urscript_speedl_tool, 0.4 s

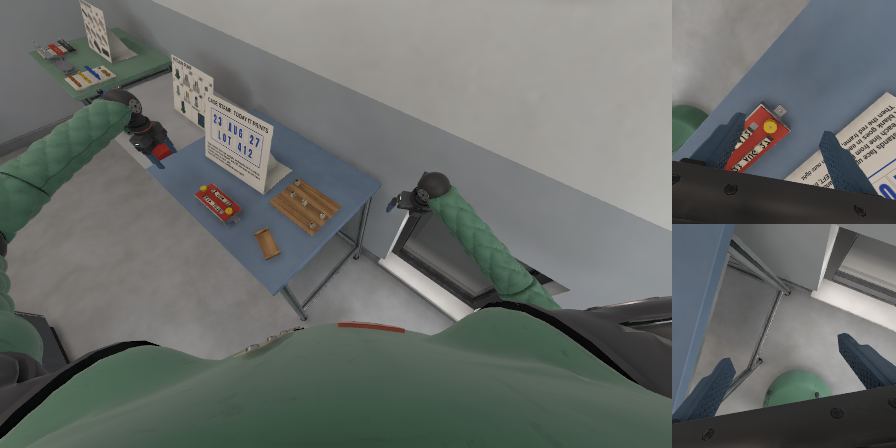R 257 690 481, -11 96 27, 99 13 -8, 110. L -650 602 670, 0 100 0, 15 0 99, 80. Base. Camera 798, 0 85 52, 100 0 0

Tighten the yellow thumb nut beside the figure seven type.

halt
